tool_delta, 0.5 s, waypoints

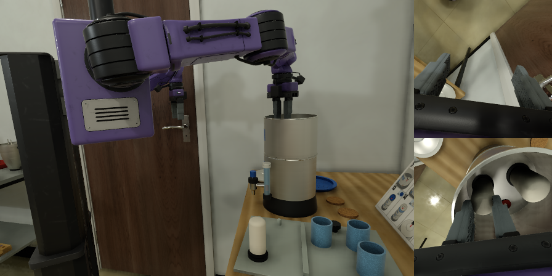R 263 92 836, 1 100 0, 62 0 -78, 30. L -141 86 1110, 0 100 0, -37 0 93, 94. Base. Camera 398, -1 17 98, 100 6 0

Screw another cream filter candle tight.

R500501506500499654498 L499500500500500500500
